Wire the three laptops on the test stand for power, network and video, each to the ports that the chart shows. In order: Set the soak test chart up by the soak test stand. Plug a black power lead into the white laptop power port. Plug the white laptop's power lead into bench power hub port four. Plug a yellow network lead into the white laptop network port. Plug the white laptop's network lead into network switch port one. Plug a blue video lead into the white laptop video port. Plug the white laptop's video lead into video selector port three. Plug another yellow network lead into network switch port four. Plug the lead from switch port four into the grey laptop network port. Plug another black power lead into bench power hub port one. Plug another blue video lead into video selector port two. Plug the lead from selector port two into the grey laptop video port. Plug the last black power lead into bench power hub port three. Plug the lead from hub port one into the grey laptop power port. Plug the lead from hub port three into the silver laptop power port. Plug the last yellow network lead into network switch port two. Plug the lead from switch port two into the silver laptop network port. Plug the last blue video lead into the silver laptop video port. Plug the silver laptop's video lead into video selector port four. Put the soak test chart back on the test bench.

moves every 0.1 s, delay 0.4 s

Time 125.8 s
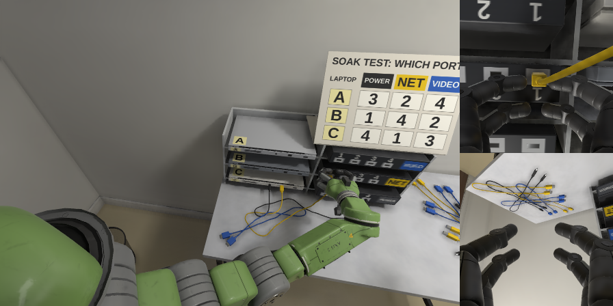C541 R665602279553566554428501569045t518470646i518531646m482531646r482469647e592624232 L594637377515529595401501515022t519520630i518482630m482485630r482515630e514622285 E525541

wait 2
L498499499
L498499496
L497498491
L496496485498500500500
L496494480496500501500
L496490478490499502500
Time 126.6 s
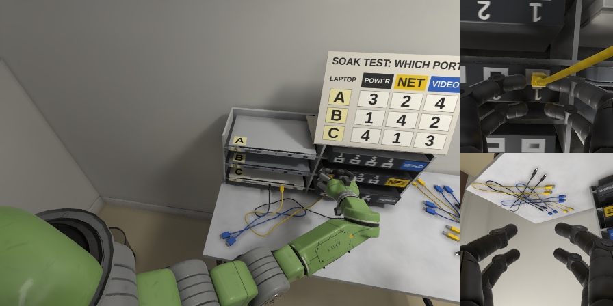C541 R665602279553566554428501569045t518470646i518531646m482531646r482469647e592624232 L594637377515529595401501515020t518518631i518482631m482482631r482518631e514622285 E525541

L495487477483499503500
L496484477478500504500
L496486478477500504500
L497487482481500503500
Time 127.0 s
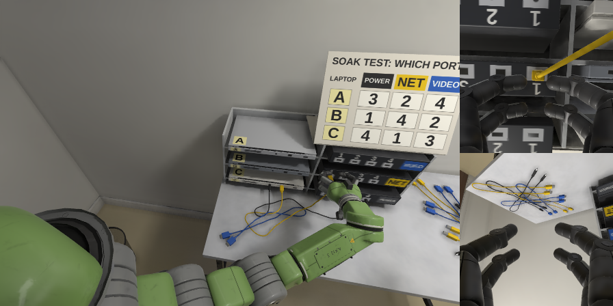C541 R665602279553566554428501569045t518470646i518531646m482531646r482469647e592624232 L593637372515531594401501515020t518518631i518482631m482482631r482518631e513624282 E525541

L498490486487500503500
L498494492493500502500
hold
hold
